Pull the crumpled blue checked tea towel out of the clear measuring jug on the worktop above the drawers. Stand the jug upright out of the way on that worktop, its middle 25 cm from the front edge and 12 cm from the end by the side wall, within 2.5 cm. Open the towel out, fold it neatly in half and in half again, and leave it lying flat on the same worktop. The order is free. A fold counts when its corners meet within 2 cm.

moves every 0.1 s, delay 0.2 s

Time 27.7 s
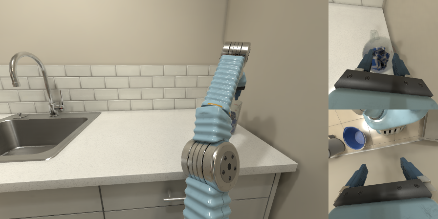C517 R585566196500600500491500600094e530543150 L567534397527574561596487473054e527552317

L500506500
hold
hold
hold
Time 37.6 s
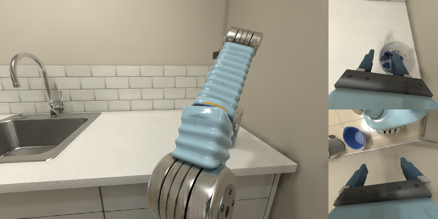C517 R585567195500600500491500600094e530543150 L545529373509575566599502485062e507540287

L521497494492508493500
L514498496495505495500
L506498497498503497500
L502498499
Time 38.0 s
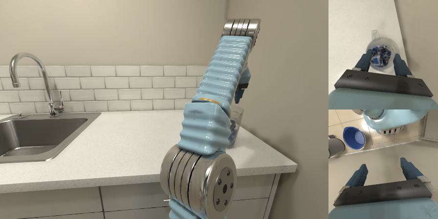C517 R585567195500600500491500600094e530543150 L554528370522580556596490475062e511542295

hold
hold
hold
hold
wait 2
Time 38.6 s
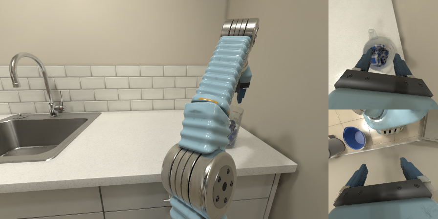C517 R585567195500600500491500600094e530543150 L554528370524580555596489474062e511542295

hold
L499504500497500501496
L499510501494500503500
L500519503490499504500
L499525504487499506500
L499530505486500506500
L500530505487500505500
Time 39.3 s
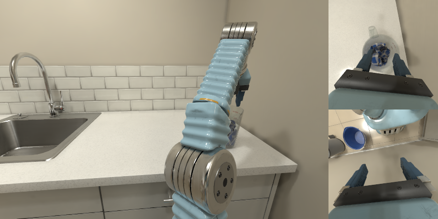C517 R585567195500600500491500600094e530543150 L555534371520586547597491476058e514543301

L501528505490500504500
L501525505493500503500
L501518504
L500510502498500500500
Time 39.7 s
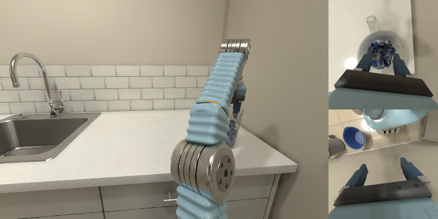C517 R585567195500600500491500600094e530543150 L555546373514594532597494477058e515544304

L499504501
hold
hold
hold
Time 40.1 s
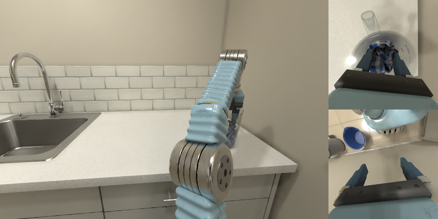C517 R585567195500600500491500600094e530543150 L555551375513595530597494477058e515544304

L500499499
L500502500
L500504501
L499504501
L499504501
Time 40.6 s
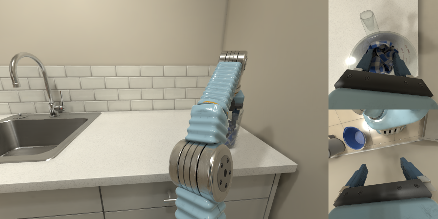C517 R585567195500600500491500600094e530543150 L556552375513595530597494477058e514544303

L500503501
hold
L499498499
hold
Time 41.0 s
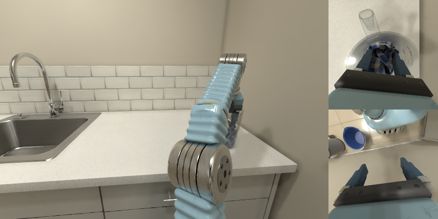C517 R585567195500600500491500600094e530543150 L556553375513595530597494477058e514544303

hold
L500499500
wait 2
L499499499500500500490
L499499499500500500490
L500498500500500500490
L500498500500500500490
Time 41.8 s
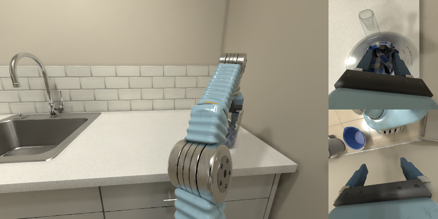C517 R585567195500600500491500600094e530543150 L556553375513595530597494477048e514544303

L499499500500500500490
L499499499500500500490
L499499499500500500490
L500498499500500500490
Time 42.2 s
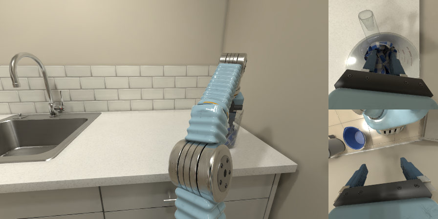C517 R585567195500600500491500600094e530543150 L556553375513595530597494477029e514544303

L499498499500500500490
L499498499500500500490
L499499499501500500490
L499499499501499499494
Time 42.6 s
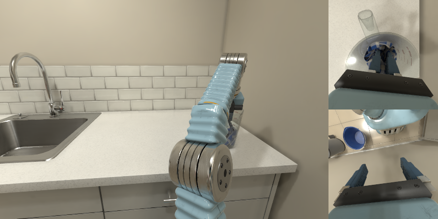C517 R585567195500600500491500600094e530543150 L556553375512595529597495477012e514544303

L499498499500499499494
hold
hold
hold
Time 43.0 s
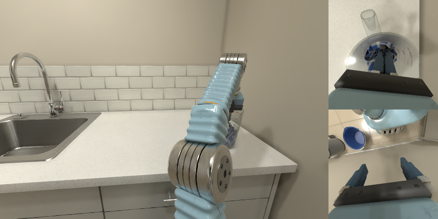C517 R585567195500600500491500600094e530543150 L556553375513595530597494478008e514544303

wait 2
L499496500501500500500
L499491500503500499500
L499483499506500497500
L500473498509499496500
L500466498511498495500
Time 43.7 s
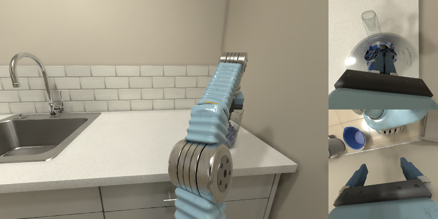C517 R585567195500600500491500600094e530543150 L556551375513594532597494477008e514544302

L500462499513498494500
L500461499514499493500
L500459499515499493500
L500459500516499493500
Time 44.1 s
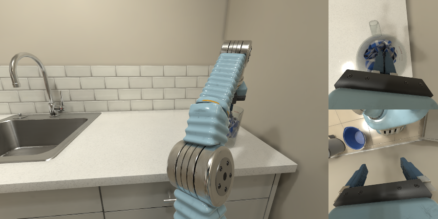C517 R585567195500600500491500600094e530543150 L556538375519586547597490478007e513543300

L500458501518500493500
L500457501519500492500
L500456501519500492500
L500455501519500492500
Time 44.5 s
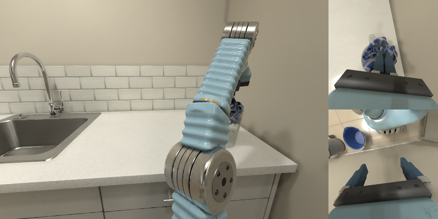C517 R585567195500600500491500600094e530543150 L557522376527571565596486476007e511542296

L500455501519500492500
L499455500520500492500e494497484
L499455499520500492500e494497483
L499456498519500492500
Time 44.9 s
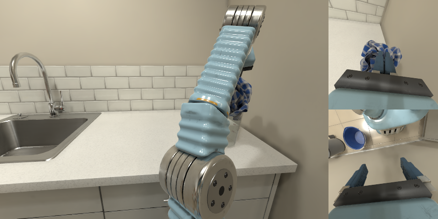C517 R585567195500600500491500600094e530543150 L557505376533549581594482472007e509541292

L499455498519500492500
L498456497519500492500
L498456497520500492500
L498455497520500492500
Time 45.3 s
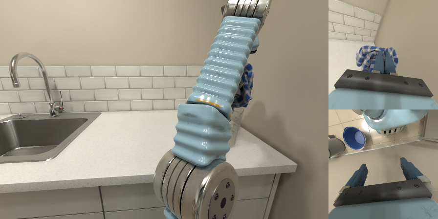C517 R585567195500600500491500600094e530543150 L557488376537523590592480467007e508540288

L498456496519500492500
L498456496519501492500
L498458496519501492500
L498462496517500493500
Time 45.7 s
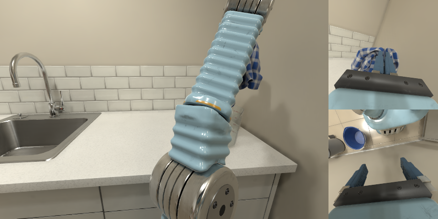C517 R585567195500600500491500600094e530543150 L557471375538495592590480462007e507540286

L498472496512500494500
L498482498508500496500
L498490499
hold
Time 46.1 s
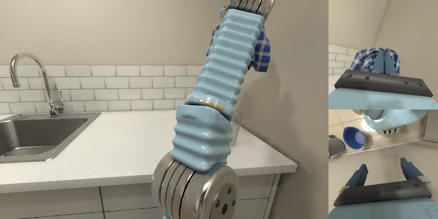C517 R585567195500600500491500600094e530543150 L556458373537473589588480457007e508540287

hold
hold
hold
hold
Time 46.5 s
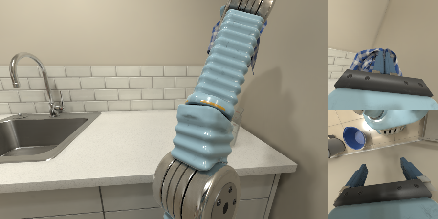C517 R585567195500600500491500600094e530543150 L556457373537471588588480457007e508540287

hold
hold
hold
hold
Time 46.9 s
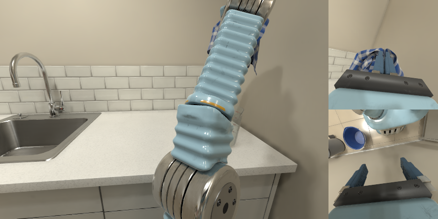C517 R585567195500600500491500600094e530543150 L556457373537471588588480457007e508540287

hold
hold
hold
hold
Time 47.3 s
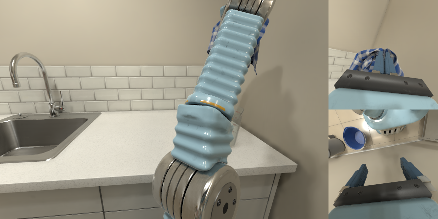C517 R585567195500600500491500600094e530543150 L556457373537471588588480457007e508540287

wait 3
L491498498500498500500
L481497496500496500500
L466495493499492500500
L455496490497489501500
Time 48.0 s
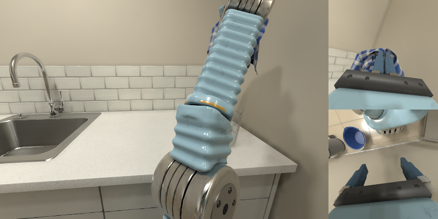C517 R585567195500600500491500600094e530543150 L553457373534471589589480459007e507540285

L448502486495486501500
L447508482492486501500
L448514479489485502500e494500475
L451519478486486502500e497500478
